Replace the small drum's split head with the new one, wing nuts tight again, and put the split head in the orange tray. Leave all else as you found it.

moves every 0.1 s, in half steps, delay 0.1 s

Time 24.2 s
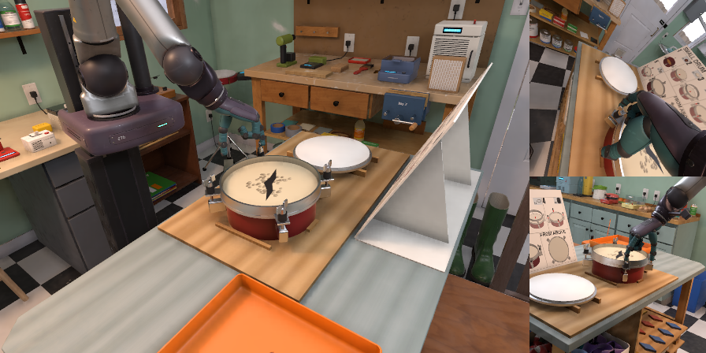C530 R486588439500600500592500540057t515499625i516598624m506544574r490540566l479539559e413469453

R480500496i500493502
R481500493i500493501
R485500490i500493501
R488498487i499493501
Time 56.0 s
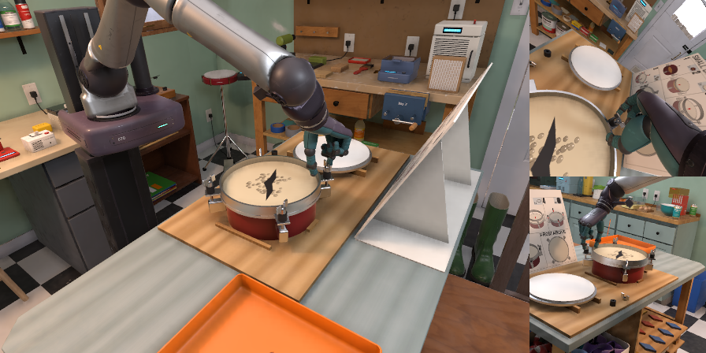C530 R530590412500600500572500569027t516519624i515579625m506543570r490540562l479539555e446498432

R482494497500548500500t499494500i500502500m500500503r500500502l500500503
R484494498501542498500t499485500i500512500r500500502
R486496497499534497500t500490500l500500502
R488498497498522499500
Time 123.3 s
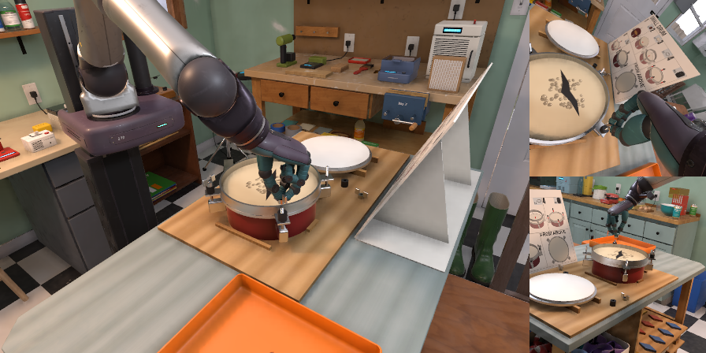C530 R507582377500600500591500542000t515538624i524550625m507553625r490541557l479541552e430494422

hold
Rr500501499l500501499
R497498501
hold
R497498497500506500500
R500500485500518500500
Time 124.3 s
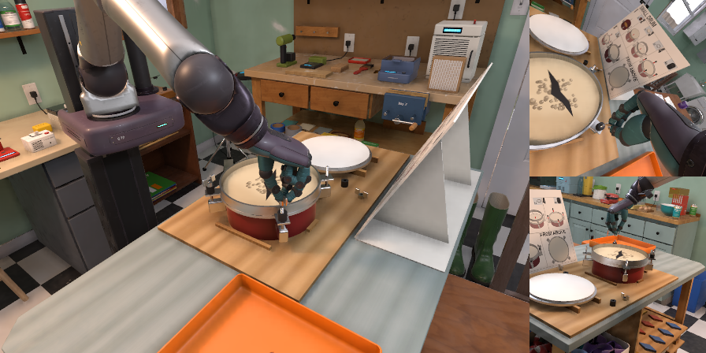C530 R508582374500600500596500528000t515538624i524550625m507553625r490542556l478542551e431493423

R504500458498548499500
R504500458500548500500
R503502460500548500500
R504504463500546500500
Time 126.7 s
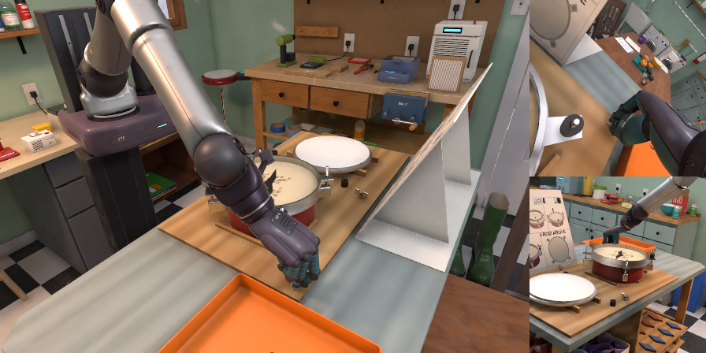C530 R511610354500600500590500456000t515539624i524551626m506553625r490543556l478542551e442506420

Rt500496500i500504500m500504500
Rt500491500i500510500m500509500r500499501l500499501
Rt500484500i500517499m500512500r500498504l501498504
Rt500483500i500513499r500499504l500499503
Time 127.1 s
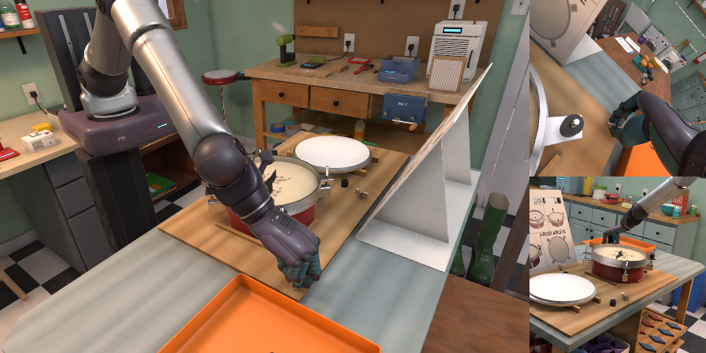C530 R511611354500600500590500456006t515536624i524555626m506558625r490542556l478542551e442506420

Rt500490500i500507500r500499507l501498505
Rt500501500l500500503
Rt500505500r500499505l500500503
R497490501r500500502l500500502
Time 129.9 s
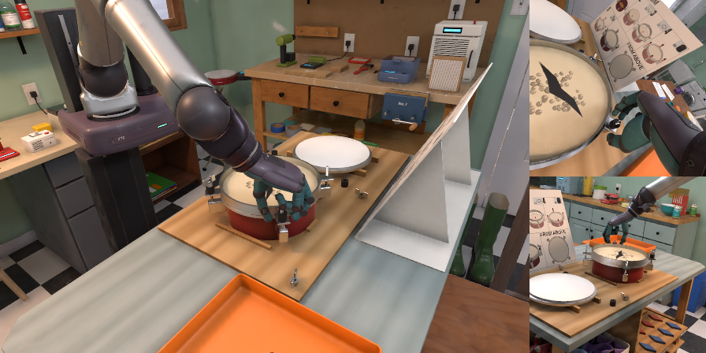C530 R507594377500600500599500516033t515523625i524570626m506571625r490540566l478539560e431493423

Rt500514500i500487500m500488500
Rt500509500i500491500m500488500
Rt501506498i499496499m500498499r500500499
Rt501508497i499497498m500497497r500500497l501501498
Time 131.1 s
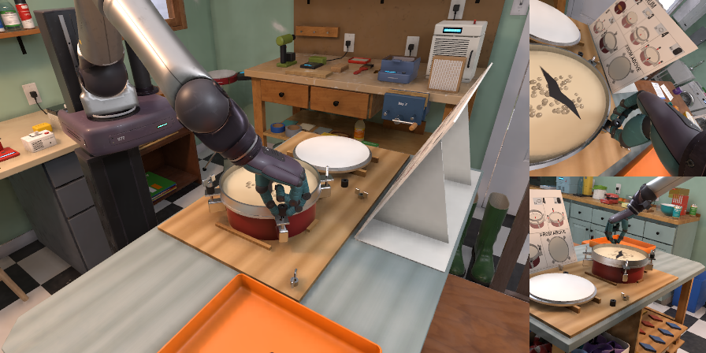C530 R507591377500600500599500516009t515536623i524559625m506561624r490540560l479540554e430492424

R499466502
R500470500
R498480499m500495498r499501499l500501498
hold
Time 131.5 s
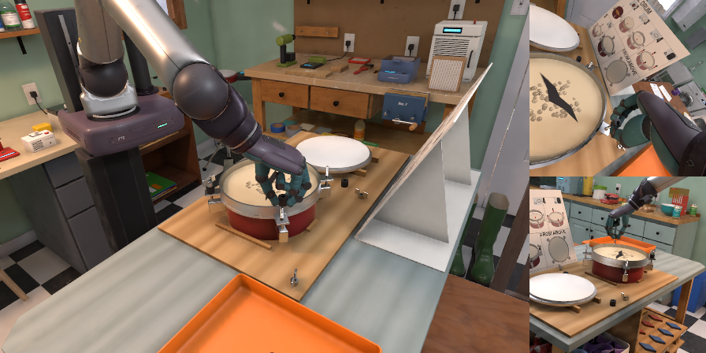C530 R507586377500600500599500516009t515536623i524559625m506561625r490541557l478541552e429490426

hold
R497498501r500502499
hold
hold
R492500493500512500500
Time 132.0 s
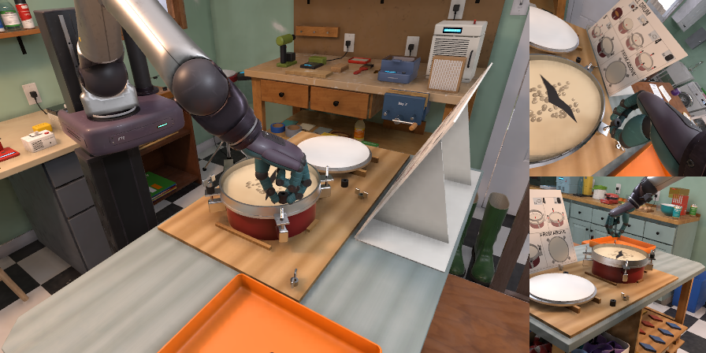C530 R507585377500600500599500516009t515536623i524559625m506561625r490543556l478542551e429489427

R486500481500526500500
R479502472500538500500
R479500468500544500500
R479502468500546500500e505488519
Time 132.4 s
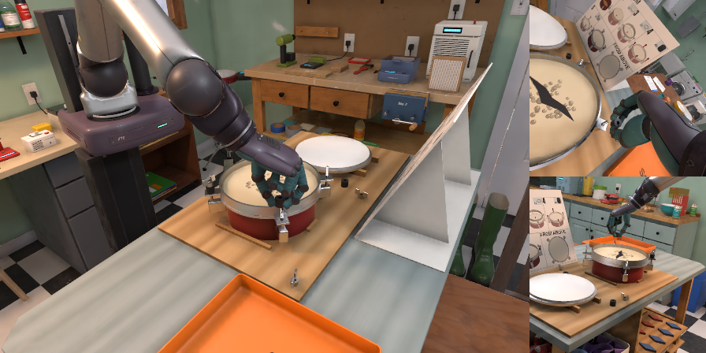C530 R505585374500600500600500502009t515536623i524559625m506561625r490543556l478542551e429488428

R479504468500546500500e511490522
R481508471498546499500
R483510474498546499500
R483520474500542500500
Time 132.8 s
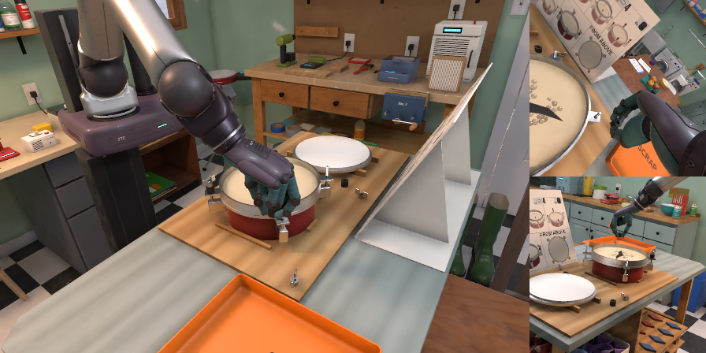C530 R502586368500600500597500475009t515536623i524559625m506561625r490543556l478542551e430486431

R483530474500536500500
R486558477500524500500
R490586483
R493598491
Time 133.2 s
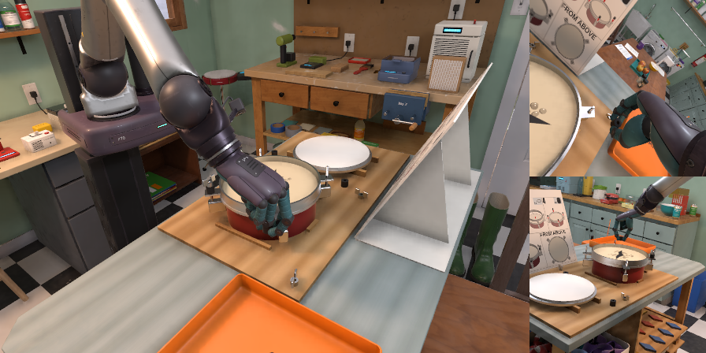C530 R500593364500600500590500457009t515536623i524559625m506561625r490543556l478542551e432487431

R494594493
R494572498
R496552499
R499536502
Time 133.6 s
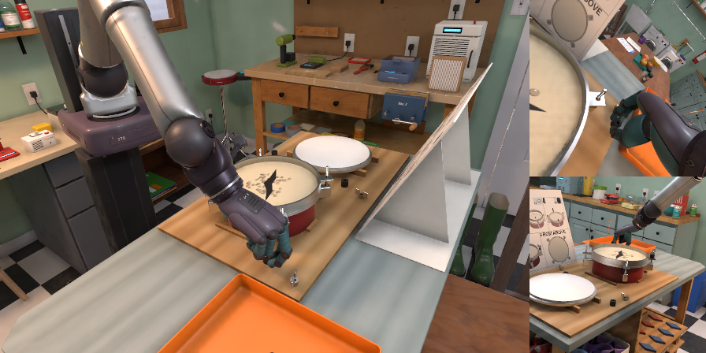C530 R499608363500600500590500456009t515536623i524559625m506561625r490543556l478542551e432495423

R499528502
R499518502
hold
hold
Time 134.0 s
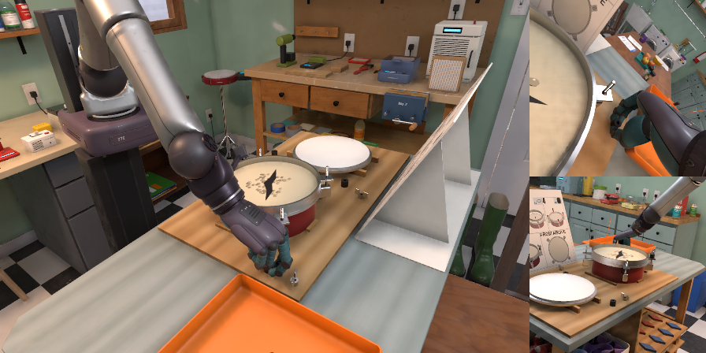C530 R499612363500600500590500456009t515536623i524559625m506561625r490543556l478542551e432498420

hold
Rt501506498i499496499m500497499
Rt500501500i500499500m500499500
Rt500498500i500502500m500502500
Rt500497500i500504500m500504500
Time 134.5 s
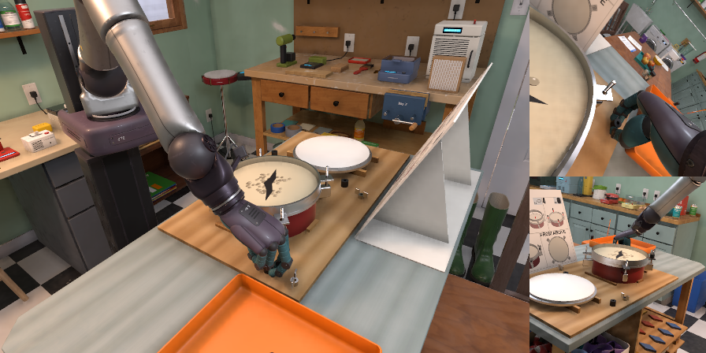C530 R499612363500600500590500456010t514535624i524559625m506561625r490543556l478542551e432498419

Rt500492500i500509500m500508500r500499501l500499501
Rt501489500i500511500m500509500r500499502
Rt501489500i500511500r500498506l501498505
Rt501491501i499508501m500505501r500499504l501499504
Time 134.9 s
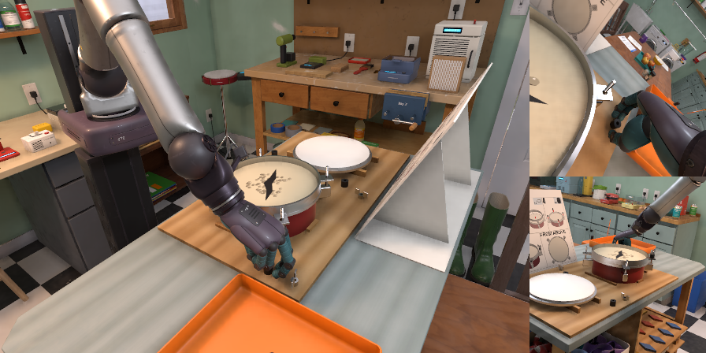C530 R499612363500600500590500456027t515527623i524568625m506569625r490542557l478541552e432498419

R499494502t500496501i499506501m500504501r500497504
R499478502t500500501i500503501m500502501r500499505l500499505
R499454502t500506500i500499500m500498500
R499420502t500512498i500494499m500494498r500501501l500500501e509458547
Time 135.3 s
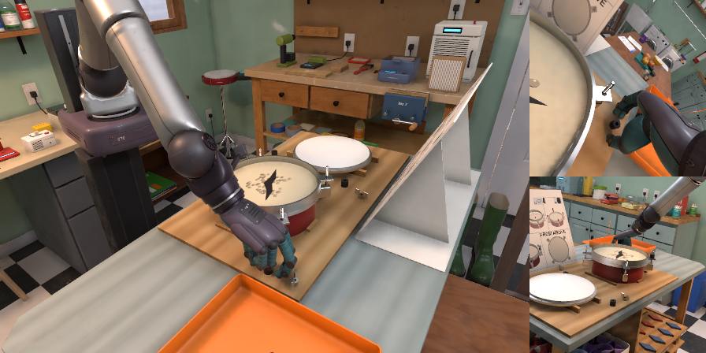C530 R499611363500600500590500456037t515522625i523575626m506573626r490540564l478539558e432498420

R498394506t500501500i500497500m500498500r500500501l501500501e508446561
R496378509i500498500r500500501e504440571
R491380518500496500500t500492501i500502500m500504501
R475400535500486500500
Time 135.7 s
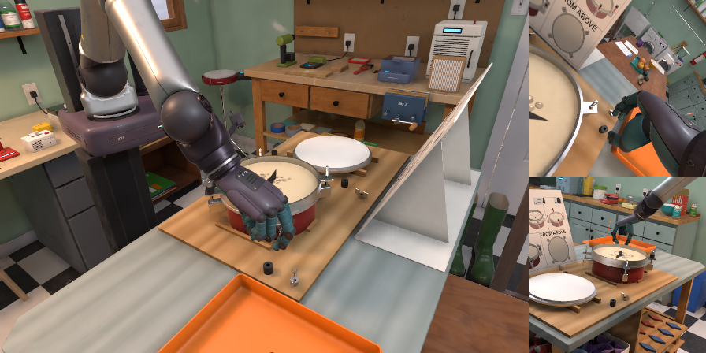C530 R499594364500600500590500457031t515525624i523571625m506570625r490540566l479539559e432490428

R455428557500474500500t500494500i500505500m500505500
R437456580500464500500
R429474596500458500500t500494500i500506500m500506500
R427486606502454501500
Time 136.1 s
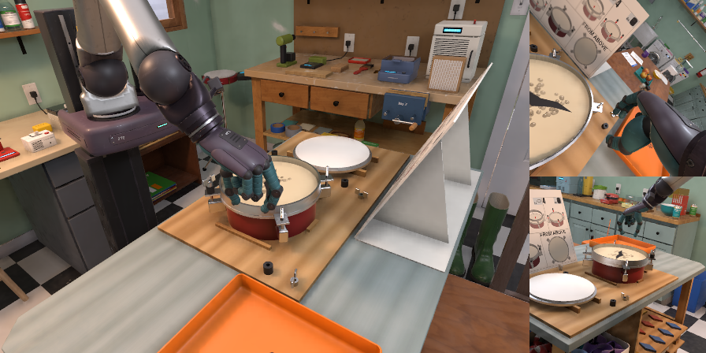C530 R492582373500600499595500470042t515519624i523575625m506576626r490540566l479539560e425480436

R426492610502452501500t500494500i500506500m500506500
R425496612502452501500
R425496606500456500500t500495500i500504500m500504500
R433496592500462500500
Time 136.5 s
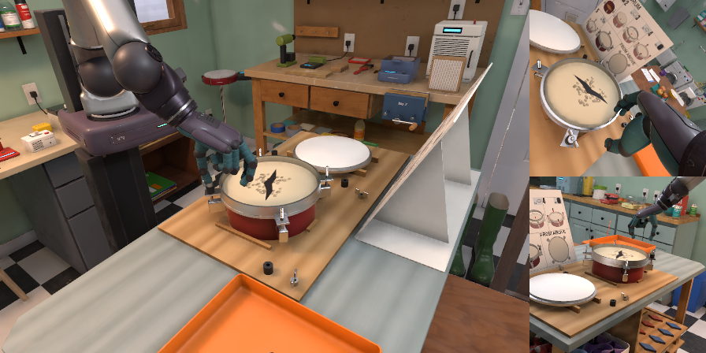C530 R480581391500600499600500496054t515512624i523582625m506582626r490540566l479539560e413473442

R446498571502468501500i500502500m500502500
R463498550502478501500
R477500530502486501500t500499500
R487500516
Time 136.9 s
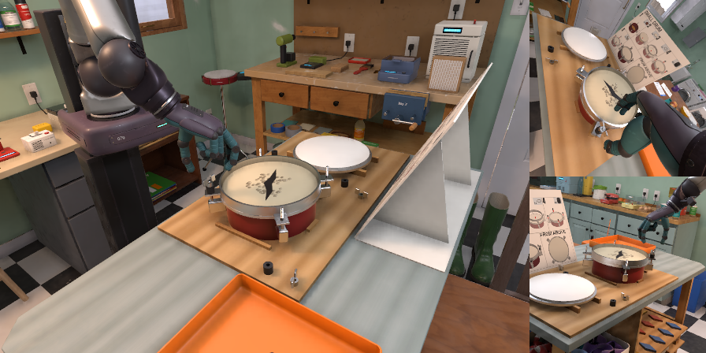C530 R471580403500600499599500513059t515510624i523584625m507584626r490540566l479539560e407470448

hold
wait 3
Rt500498500i500503500m500497499
Rt500493501i498509501m499483492
Rt500485500i494516500m498467475
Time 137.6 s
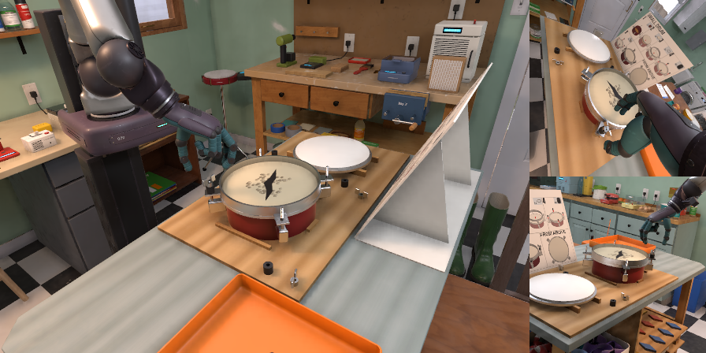C530 R470581404500600500599500515060t515509625i523584625m507584625r490540566l479539560e406469449

Rt500482498i493517498m499466459
Rt500486498i494512498m502479460
R497498501
hold
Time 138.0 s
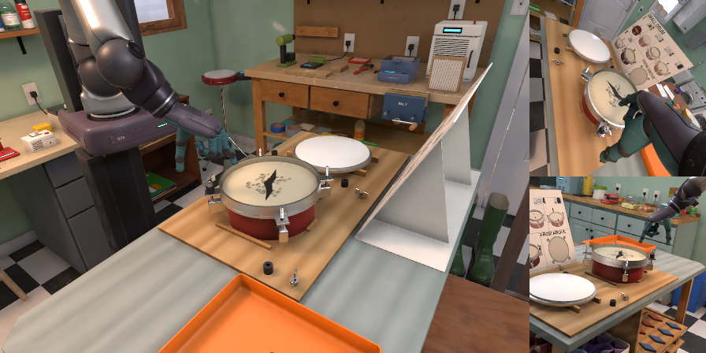C530 R470581404500600500599500515069t515490624i516604624m506545585r490540566l479539560e406469448

Rm500499497
hold
Rm500500499
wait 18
R497508501t500506502i500494502e508502497
R497516501t500516502i500482502e510506491
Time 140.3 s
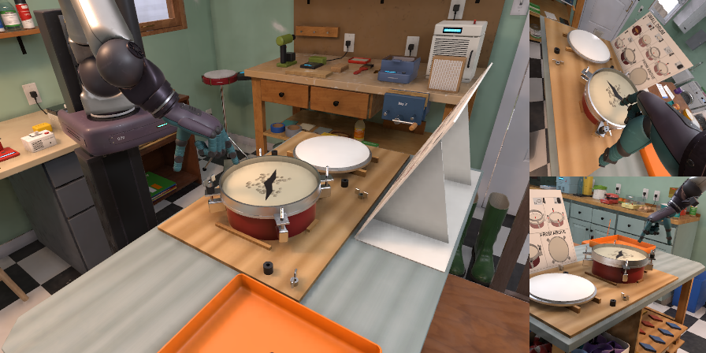C530 R470581404500600500599500515072t515488623i515606624m506544574r490540566l479539560e406469449

R496524500t500515501
R496528500t500510500i500489500
R496530500t500507499i500490499
R497532501t500511500i500489500
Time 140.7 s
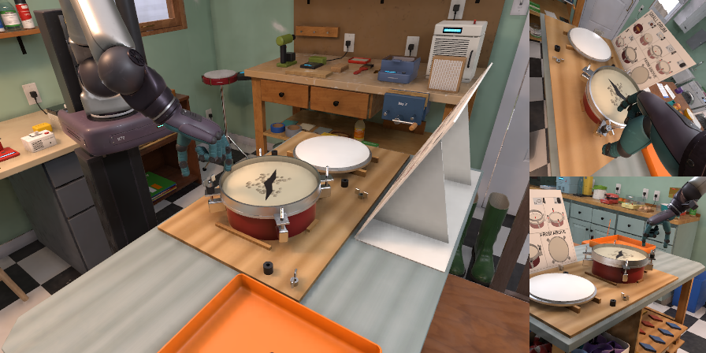C530 R470584404500600500599500515047t515504625i515588626m506544574r490540566l479539560e407470447

R498530499t500512500i500488500
R498528499500498500500t500511500i500488500
R496518499500492500500t500509500i500488500
R496508500500484500500t500509500i500488500
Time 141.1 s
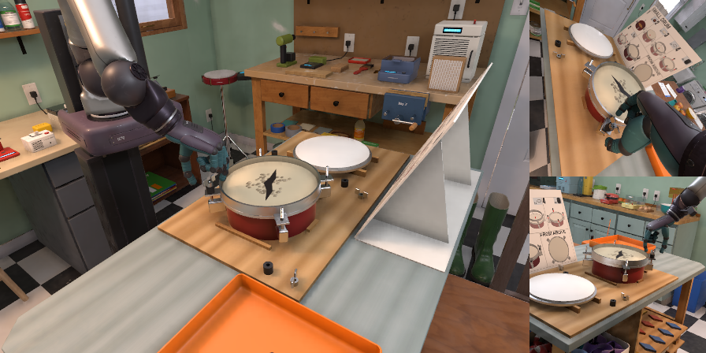C530 R470589403500600500599500515028t515516625i515574626m506544574r490540566l479539560e408472443

R497502501501476498500t500510500i500488500
R497500501500468500500t500511500i500500499
R496502500500460500500t500512500
R496500500500456500500t500501499i501490498
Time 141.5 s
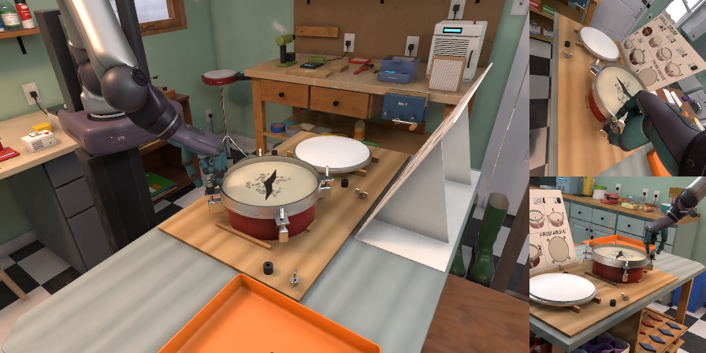C530 R470590403500600500596500527013t515527625i515567627m506544574r490540566l479539560e409474440

R497500501500452500500t501503498i502483497m500500498r500500498l500501498
R499500502500452500500t500504497i503481496m500500497r500500497l500500497
R497500501500450500500t500506497i503482495m500500497r500500497
R496500500500450500500t498508498i503481495m500500497r500500497l500500497
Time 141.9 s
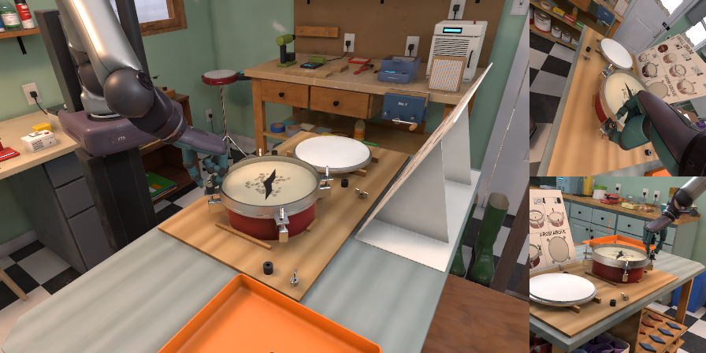C530 R471590403501600500586500551010t518530624i515567626m506544573r490540564l479539558e410476435

R495500502501448503500t496509497i503480494m500500497r500500497
R495500502501448503500t495510497i504479494m500500497r500500497l501501498
R494500504501446503500t493511497i504477493m500500497r500500497l501501498
R491500505501446503500t491512496i504476492m500500497l500501498
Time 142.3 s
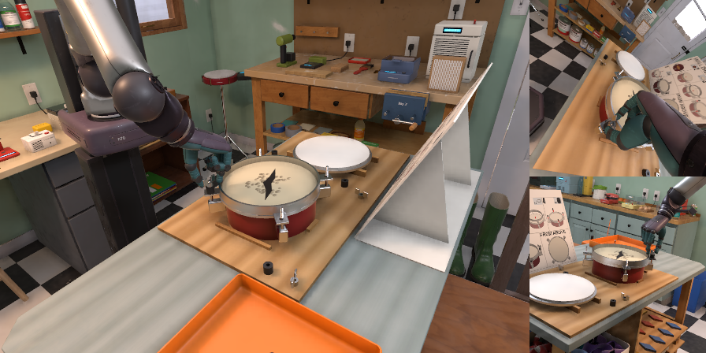C530 R471590403501600500569499572010t526531623i514567627m506544569r490540561l479540555e413480431

R489500506501448503500t490511497m500500497r500501498l500500498e526520483
R486502507500450504500t488511497m500500497r500501498l500501498
R485502509500454504500m500500497
R483502510502458505500t486511497i505474492m500501498r499501498l500501499
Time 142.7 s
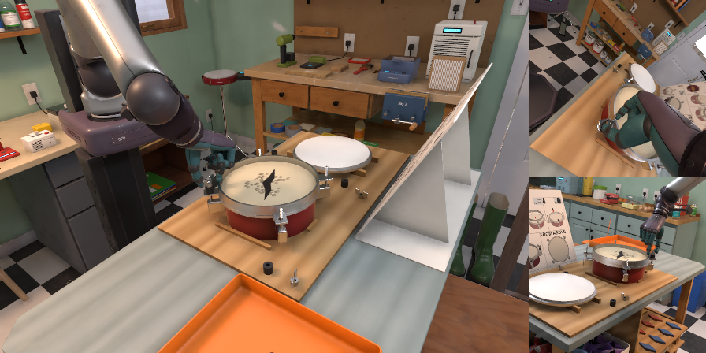C530 R472590402502600499548500588009t532532622i514568627m506544565r490541558l479540552e416482428

R483500506502466505500l500501499
R481500503500476504500t496509497
R482500501500494504500t498503499i503485495m500500502r500500502l500500501
R481500499500512504500t498493502i501497498m500500504r500499506l501499503
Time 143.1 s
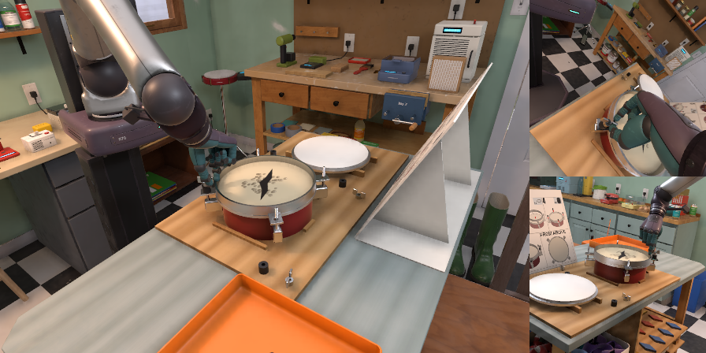C530 R472590404502600500531499595001t518538621i515563626m506545563r490542556l478542551e418484426

R477500497500528504500t498483503i500509499m500498508l501497506
R473498498501538503500t498488503i500505499m500499509l501498506
R472498500501542503500t499484501i501513499r500500502
R475496498501546503500t500494500i502504499m500500502r500500502l500500503
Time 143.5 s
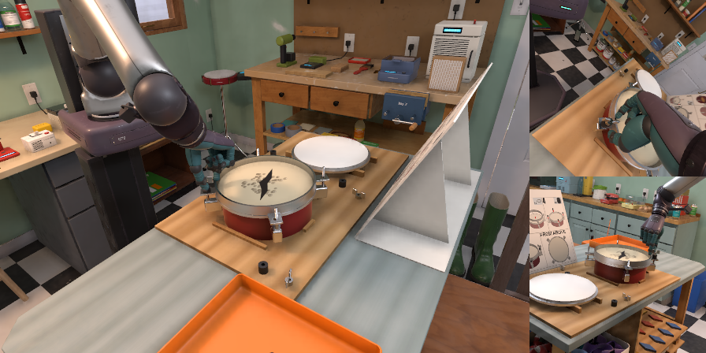C530 R470590403501600500542500591017t515525624i514573626m507543571r490541562l479539557e416483428

R477496497501548503500t500488500i502510499m500500501r500500502
R483496495502548501500t500494500i502504500r500500503
R484496496500550500500t500489500i500508500r500500502
R484496496500550500500t500494500i500502500
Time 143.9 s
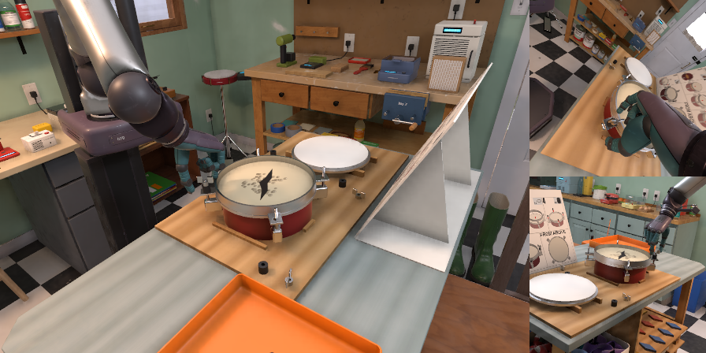C530 R467590402500600500565500576034t515514624i515584625m507543574r490541565l479539559e412480431

R483496495500550500500t500490500i499507500
R483494495500548500500t500495500i499503500
R484496496500542500500t500492500i500507500
R488496497498534499500
